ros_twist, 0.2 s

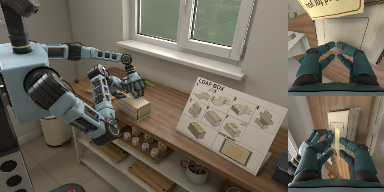R 488 9 152, 70 9 -71, -70 -9 -71, 13, tips 18 -15 131, 19 15 131, -19 14 131, -19 -15 131. L 599 23 94, 6 -50 -86, -11 86 -50, 3, tips 19 9 131, 19 -10 131, -19 -10 131, -19 10 131. Base. Camera -47 -911 718, 52 71 -48, 81 -58 2

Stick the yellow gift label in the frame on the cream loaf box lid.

right_twist: {linear: {x: 0.000, y: 0.000, z: 0.000}, angular: {x: 0.00, y: 0.00, z: 0.00}}
right_gripper: {position: 0.013}
right_thumb: {thumb_x: 0.000, thumb_y: 0.000, thumb_z: 0.000}
right_index: {index_x: 0.000, index_y: 0.000, index_z: 0.000}
right_middle: {middle_x: 0.000, middle_y: 0.006, middle_z: 0.000}
right_ring: {ring_x: 0.000, ring_y: 0.000, ring_z: 0.000}
left_twist: {linear: {x: 0.000, y: 0.000, z: 0.000}, angular: {x: 0.00, y: 0.00, z: 0.00}}
left_gripper: {position: 0.017}
left_thumb: {thumb_x: 0.000, thumb_y: 0.000, thumb_z: 0.000}
left_index: {index_x: 0.000, index_y: 0.000, index_z: 0.000}
left_middle: {middle_x: 0.000, middle_y: 0.000, middle_z: 0.000}
left_ring: {ring_x: 0.000, ring_y: 0.000, ring_z: 0.000}
cmd_vel: {linear: {x: 0.000, y: 0.000}, angular: {z: 0.00}}
